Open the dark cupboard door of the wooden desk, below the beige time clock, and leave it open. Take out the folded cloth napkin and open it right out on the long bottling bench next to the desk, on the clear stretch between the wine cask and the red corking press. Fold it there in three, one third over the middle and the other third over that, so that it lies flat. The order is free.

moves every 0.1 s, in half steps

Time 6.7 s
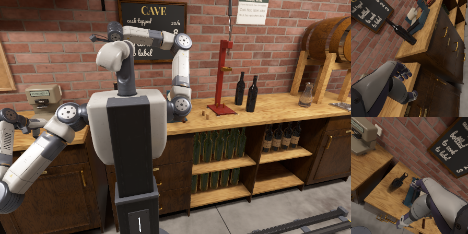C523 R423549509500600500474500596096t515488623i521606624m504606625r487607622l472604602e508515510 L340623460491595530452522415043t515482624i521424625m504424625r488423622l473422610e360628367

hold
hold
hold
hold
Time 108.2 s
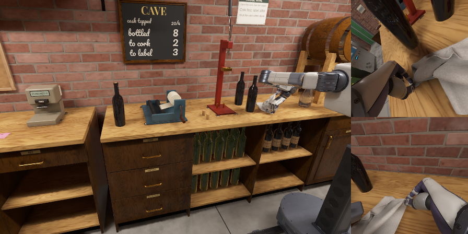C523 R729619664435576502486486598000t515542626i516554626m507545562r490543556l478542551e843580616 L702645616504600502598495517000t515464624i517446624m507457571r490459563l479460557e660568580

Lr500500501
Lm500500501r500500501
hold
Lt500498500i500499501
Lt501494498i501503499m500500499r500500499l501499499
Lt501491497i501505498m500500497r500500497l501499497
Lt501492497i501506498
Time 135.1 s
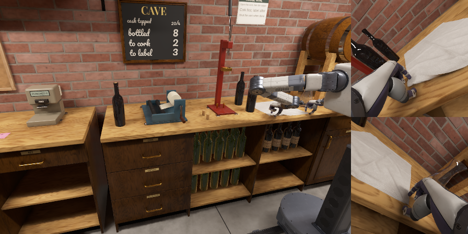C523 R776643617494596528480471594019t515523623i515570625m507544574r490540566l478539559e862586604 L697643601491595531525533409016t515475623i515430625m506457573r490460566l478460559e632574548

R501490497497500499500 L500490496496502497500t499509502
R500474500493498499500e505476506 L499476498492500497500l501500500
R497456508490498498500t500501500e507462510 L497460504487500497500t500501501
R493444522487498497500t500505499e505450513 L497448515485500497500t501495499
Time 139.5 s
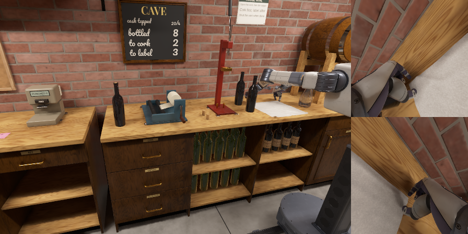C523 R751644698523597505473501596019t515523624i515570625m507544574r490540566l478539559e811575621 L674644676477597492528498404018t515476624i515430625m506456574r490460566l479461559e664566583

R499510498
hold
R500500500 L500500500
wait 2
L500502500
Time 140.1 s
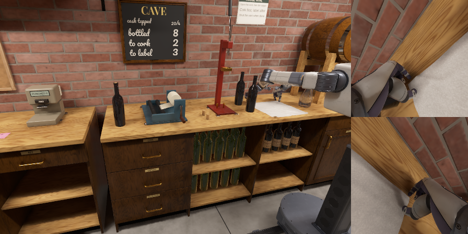C523 R751644698523597505473501596019t515523624i515570625m507544574r490540566l478539559e810576621 L674644676477597492528498404018t515476624i515430625m506456574r490460566l479461559e664567583

R500504500 L499504498
R501506502 L499506498
R501508502 L497508499
L497510499500500500500
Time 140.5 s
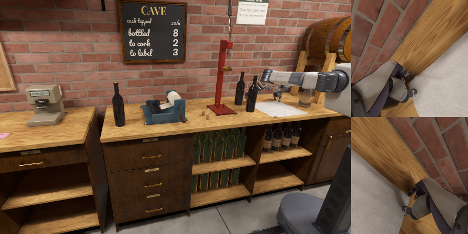C523 R751645698523597506473501596019t515523624i515570625m507544574r490540566l478539559e810576621 L674645676477597492527499404018t515476624i515430625m506456574r490460566l479461559e664567583

R503508501i501500500
hold
Lt500495499i500504499m500500499r500500499l500500499
Rt500503500i500498500 Lt501491498i501508498m500500497r500500497l500500497
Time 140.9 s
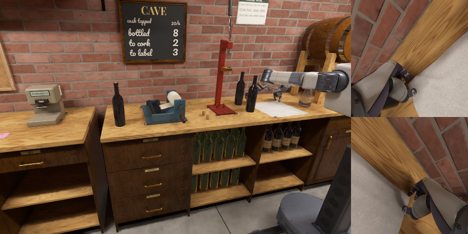C523 R751645698523597506473501596019t515524624i515570625m507544574r490540566l478539559e810576621 L674645676477597493527500404016t515474624i515431625m506456573r490460566l479461559e664567583

Rt501507499i501493499m500500498r500500498l501500498 Lt501491498i501509498
Rt501511498i501489498m500500497r500500497 Li501507499m500500497r500500497l501500497
Rm500500497l501501497 Lt501496500m500500497r500500497l501499498
Rt501506499i501493499m500500497r500500497 Li500504500m500500497r500500497l501499498
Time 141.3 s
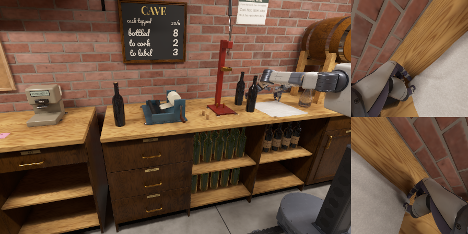C523 R752645698523597506473501596005t515532623i516561624m507544571r490540563l479539557e810576621 L673645676477597493527499404005t516467622i516437624m506456569r490460562l479460556e664568583

R500508500t500504499m500500497r500500497l501500498 Lt500497500m500500497r500500497l500500498
R500508500t500504500i500497500m500500497r500500497l500500498 Lt500497499i501505499m500500497r500500497l500500498
Ri500497500m500500497r500500497l500500498 Lt500496499i501505499m500500497l500500498
Rt500503500i500496500m500500497l500500498 L500510500m500500497r500499498l500499498
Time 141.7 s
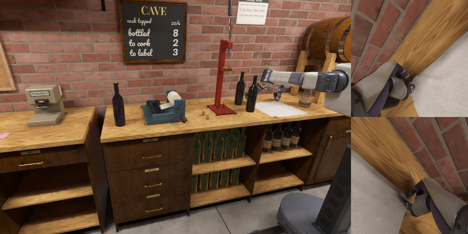C523 R751645698523597506473501596000t516537623i516558624m507544567r490540560l479540554e810576621 L673645676477597493527499404000t516463622i516441623m507456565r490460558l479460553e664568583

R502510499t500503499i500495499m500500497r500501497l500501498 Lm500499498
Rt500504499i501495499m500500497l500501498 Lt500498500i500503500m500499498r500499499l500499499
Ri501495499m500501498 Lr499499499
Rr499501499l500501499 Ll500499499
Rt500502500m500501499l500501499 Lt500498500i501504499r500499499
Ri500496499r500501499 L499510498r500499499
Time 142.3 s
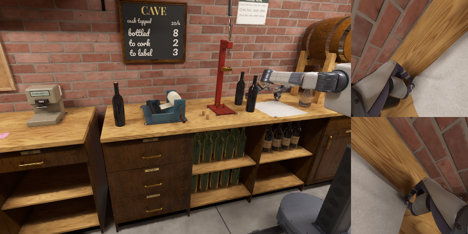C523 R751645698523597506473500596000t516540622i517555624m507545563r490541557l478541552e810577621 L673645676476597493527500404000t516460622i516442623m507455563r490459557l478458551e664568583

R499502503500500500500t500503500r500501499 L499502503500500500500r500498499
Lt500499500i500504500
Rt500504499i501495499r500501499 Lt500499500i500503500
Lt500498500i500502500
Lt500497499i500503499
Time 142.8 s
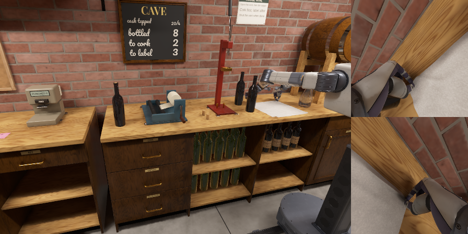C523 R751645698523597506473500596000t516540623i517554624m507545563r490543556l478542551e810576621 L673645676476597493527500404000t516459622i517446623m507455563r490457556l478458551e664568583

Ri501495498 L500502500
Rt500505498 L500500500t500499500i500502500
L500496500t500506501i500495501m500501504r500501502l500500502
L499490498t500515502i499487502m500501509r500502507l501503504
L497486495497500499500t499518502i498483502m500501507r500502506l500502506
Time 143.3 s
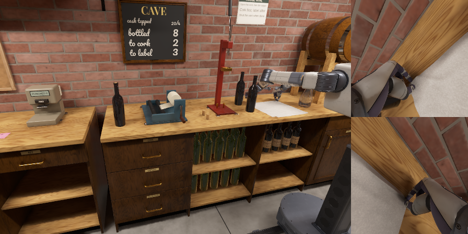C523 R751645698523597506473500596000t516540623i517554624m507545563r490543556l478542551e810576621 L673644676476597493527500404006t516468623i516438625m507457569r490459560l479460554e664567583

L495484491l500501504
L497488490496500497500m500500502r500500502l500500502
L498492492t500503500i500498500r500500502l500500502
Lm500500502r500500502
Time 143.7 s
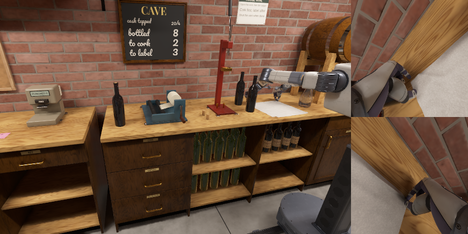C523 R751645698523597506473500596000t516540623i517554624m507545563r490543556l478542551e810576621 L673641674478597491527497404020t515478624i515428626m507457572r490459564l478460557e662565582

Lm499500502r500500502
Lm499500502r500500502l501500501
hold
Lr500501501
Ll500501501
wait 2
L499506503
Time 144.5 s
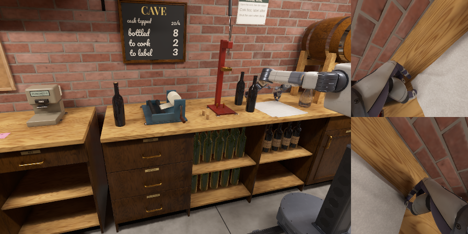C523 R751645698523597506473500596000t516540623i517554624m507545563r490543556l478542551e810576621 L673641674478597491527497404021t515478624i515428626m506457574r490460566l478461560e662565582

L499512503
L499516503
L497514504
hold
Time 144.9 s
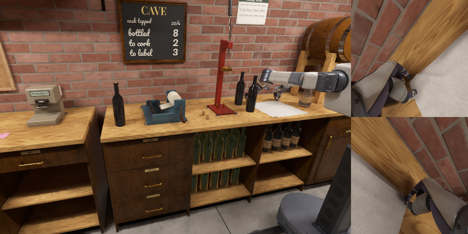C523 R751645698523597506473500596000t516540623i517554624m507545563r490543556l478542551e810576621 L672644675478597491527497404021t515478624i515428626m506457574r490460566l478461560e662567582

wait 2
L500504500
L500506500
L499508498
L497510499
R500502500 L497510499498500501500
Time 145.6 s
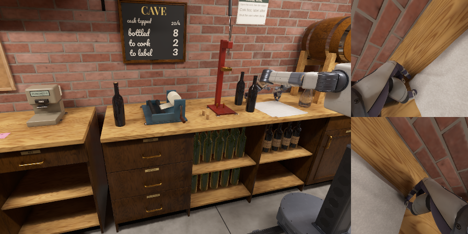C523 R751645698523597506473500596000t516540623i517554624m507545563r490543556l478542551e810576621 L672644675478597492527498404021t515478624i515428625m506457574r490460566l478461560e662567582

hold
hold
hold
Lt500496500i500505500
hold
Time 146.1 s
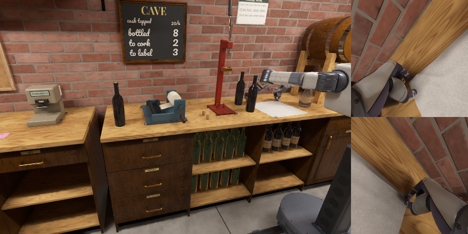C523 R751645698523597506473500596000t516540623i517554624m507545563r490543556l478542551e810576621 L672644675477597492527498404018t515476624i515429626m506457574r490460566l478461560e663568582

Lt500496500i500505500
Lt500496500i500506500
Li500506499
Lt500497500i501507499
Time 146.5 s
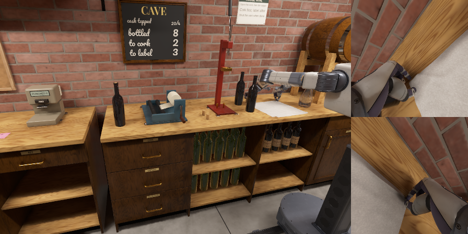C523 R751645698523597506473500596000t516540623i517554624m507545563r490543556l478542551e810576621 L672644675477597492527498404012t515472624i515432626m506457574r490460566l478461560e663567582

Lt500497500i501507499
Lt500497500i501506500
Lt500497500
Lt500497500i501506500
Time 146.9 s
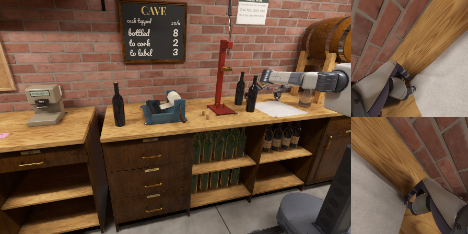C523 R751645698523597506473500596000t516540623i517554624m507545563r490543556l478542551e810576621 L672644675477597492527498404008t515468624i515434626m506457574r490460566l478461560e663567582

Lt500497500i501508499
L500512496t500497500i501509499
Lt500497500i501508499
Lt500497500i501507499
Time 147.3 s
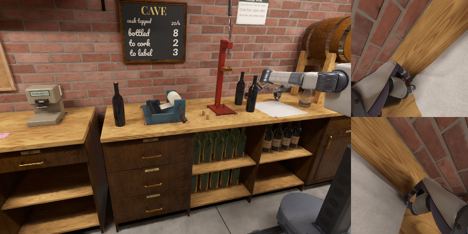C523 R751645698523597506473500596000t516540623i517554624m507545563r490543556l478542551e810576621 L672644675477597492527498404001t515465624i515440626m506457574r490460566l478461560e663567582

Lt500497500i501508499
Lt500497500
Lt499496500i501507499
Li501507499
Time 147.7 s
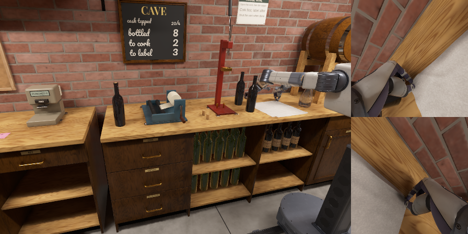C523 R751645698523597506473500596000t516540623i517554624m507545563r490543556l478542551e810576621 L672644675477597492527498404000t515461624i516444626m506457574r490460566l478461560e663567582

Lt500496500i501507499
Lt500496500i501508498
Lt500496500i501508498
L501510497t500495500
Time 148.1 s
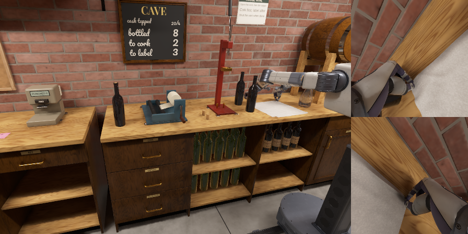C523 R751645698523597506473500596000t516540623i517554624m507545563r490543556l478542551e810576621 L672644675477597492527498404000t515459625i516447626m506457574r490460566l478461560e663568582

hold
L498502501500500500500t501500500i500498500
L500502500t500517499i498482498
L501500497t501517499i499476497
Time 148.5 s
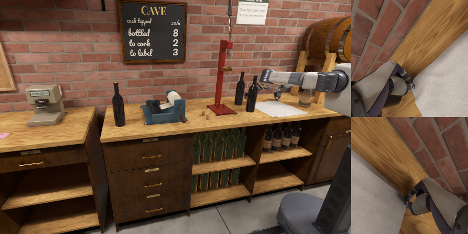C523 R751645698523597506473500596000t516540623i517554624m507545563r490543556l478542551e810576621 L672644675477597492527498404002t515465625i516439625m506457574r490460566l478461560e662567582

L503496494t500518499
L504490491t500511499i500491500
L504488491t500505500i500501502
L504492491
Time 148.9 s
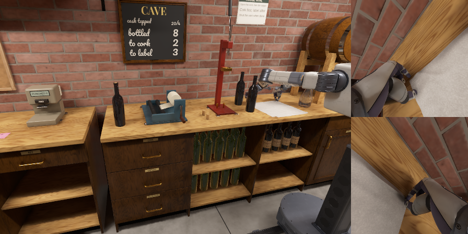C523 R751645698523597506473500596000t516540623i517554624m507545563r490543556l478542551e810576621 L673643673477597492527498404023t515479624i515425625m506457574r490460566l478461560e661566581

Li500503501
hold
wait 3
L499504503500502500500
L497508506502502499500
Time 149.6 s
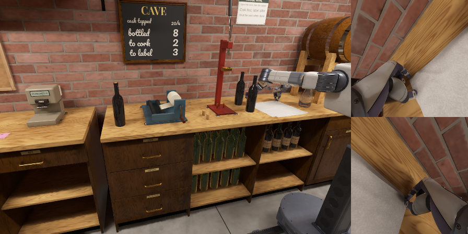C523 R751645698523597506473500596000t516540623i517554624m507545563r490543556l478542551e810576621 L673643673477597492527498404022t515479625i515427626m506457574r490460566l478461560e660566581

L497510508502502499500
L497510508502502499500
hold
hold
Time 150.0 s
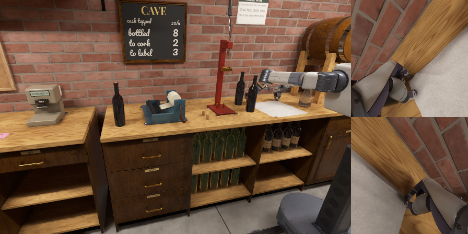C523 R751645698523597506473500596000t516540623i517554624m507545563r490543556l478542551e810576621 L673644674477597493526499403022t515479625i515427626m506457574r490460566l478461560e661567581

hold
L498504501
L498506501
L497508499
L499510498
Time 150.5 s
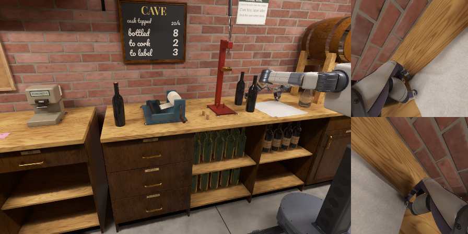C523 R751645698523597506473500596000t516540623i517554624m507545563r490543556l478542551e810576621 L672644674477597494526500403022t515479625i515427625m506457574r490460566l478461560e661567581

hold
hold
L497510499
Li499501500
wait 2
Lt500495500i500506500
hold
Lt500494500
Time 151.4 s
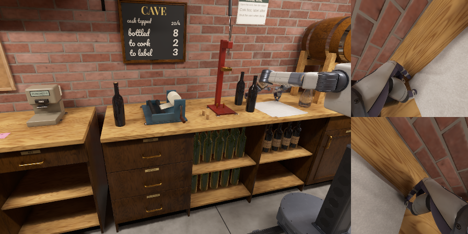C523 R752645698523597506473500596000t516540623i517554624m507545563r490543556l478542551e810576621 L672644674477597494526500403020t515478625i515428626m506457574r490460566l478461560e661568581

Lt500495500i500507500
Lt500495500i500508500
Lt500495500i501508500
Lt500495500i501510499
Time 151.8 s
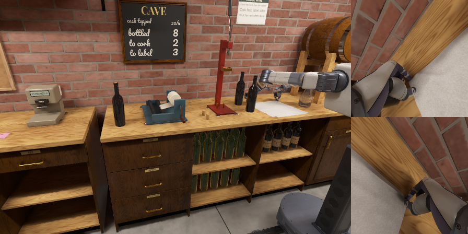C523 R751645698523597506473500596000t516540623i517554624m507545563r490543556l478542551e810576621 L672644674477597494526500403011t515471625i514432627m506457574r490460566l478461560e661568581

Lt500495500i501511499
Lt500495500i501511499
Lt500495500i501510499
Lt500495500i501511499
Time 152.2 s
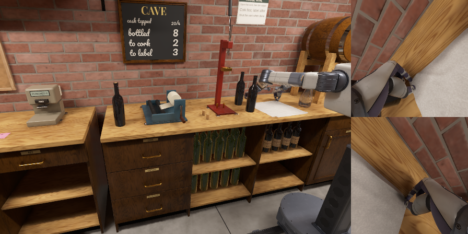C523 R751645698523597506473500596000t516540623i517554624m507545563r490543556l478542551e810576621 L672644674477597494526500403002t515465625i515439627m506457574r490460566l478461560e661568581

Lt500495500i501510499
Lt500495500i502511498
L501510497t500494500i502510497
Lt500494500
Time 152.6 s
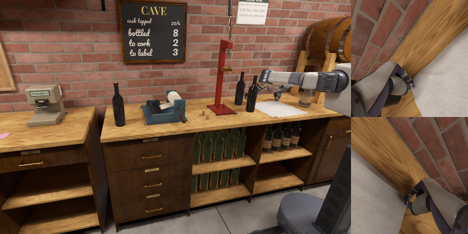C523 R751645698523597506473500596000t516540623i517554624m507545563r490543556l478542551e810576621 L672644674477597494526500403000t514459625i517448626m506457574r490460566l478461560e661568581

L499510498t501494500
Lt501496498i500506498
Lt502489496i502511496m500500499r500499498l501499499
Lt501497499i500501500m501500497r500500497l501500497
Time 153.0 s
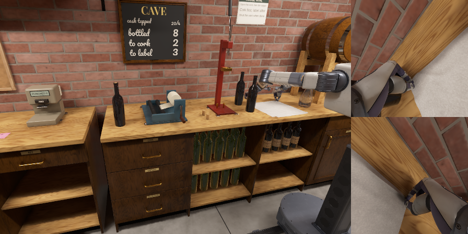C523 R752645698523597506473500596000t516540623i517554624m507545563r490543556l478542551e810576621 L672644674477597494526500403000t514459625i517449625m506457574r490460566l479461559e661568581

Lt501498499m501500498r500500498l500499498
Lt501498499m500500501r500500501l500500501
Lt502485496i502516494m500500497r500499498l500499498
Lr500500497
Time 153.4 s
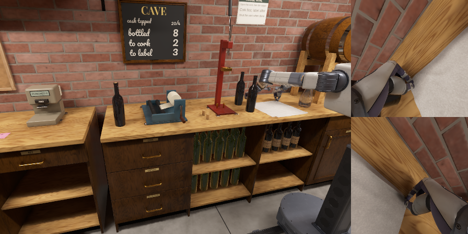C523 R751645698523597506473500596000t516540623i517554624m507545563r490543556l478542551e810576621 L672645674477597494526500403000t514459625i517449626m506457572r490460564l479461558e661568581

Lr500500497
Lt503486495m500500497r500500497l501499498
Lm500500497r500500497l500499498
Lm500500497l500499498
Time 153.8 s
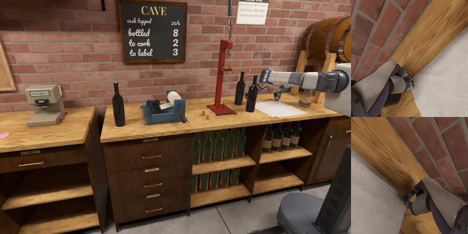C523 R752645698523597506473500596000t516540623i517554624m507545563r490543556l478542551e810576621 L673645674477597493526499403000t513458625i517449625m506457567r490459560l479459554e661568581

L498502501i503514495m500500498r500500498
L497500499t502494498i501506498m500500501r500500501l501501500
L497498499t502509500i498488501m500500506r500500502l500500502
L494492497499500507500t501518499i497479501r500500506l501502504
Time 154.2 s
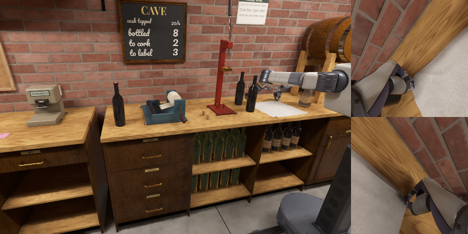C523 R751645698523597506473500596000t516540623i517554624m507545563r490543556l478542551e810576621 L672644674477597493526499403000t514460625i517448626m506457568r491460560l479459554e661567581

L489486497497500513500t501518499i498480500m500500506l501502504
L490486498496500513500m500500502r500500504l500502503
L491490500497500511500i499496499m500500502l500500502
Lm500500502r499500502
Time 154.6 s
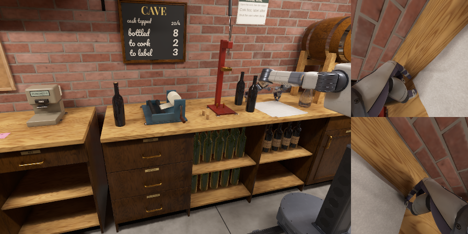C523 R751645698523597506473500596000t516540623i517554624m507545563r490543556l478542551e810576621 L670642673469595491526499403019t515477624i516429626m507457573r491460565l479461558e661566582

Ll500500501
Ll500500501
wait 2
L503506501
L504512503498500501500
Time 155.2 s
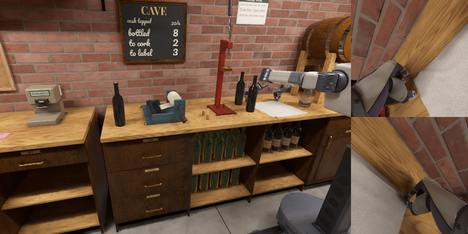C523 R751645698523597506473500596000t516540623i517554624m507545563r490543556l478542551e810576621 L670642673469595491526499403020t515478624i515429625m507457574r490460566l479461560e662566582

L504516503497498499500
L505514504497498499500
L504508503
L503504501
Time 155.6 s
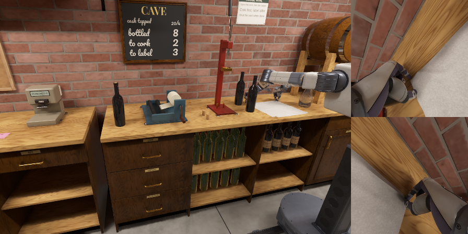C523 R751645698523597506473500596000t516540623i517554624m507545563r490543556l478542551e810576621 L671644674469594489527498404020t515478624i515429625m507457574r490460566l479461560e664568583

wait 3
L498504501
L497506499
L497510499
hold
L496510497
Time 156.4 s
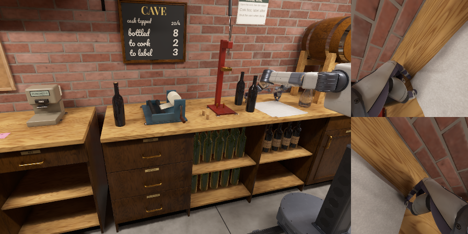C523 R752645698523597506473500596000t516540623i517554624m507545563r490543556l478542551e810576621 L671645674469594490527499404020t515478624i515429625m507457574r490460566l479461560e664568583

hold
hold
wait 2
L496512497498500501500
Li499499501
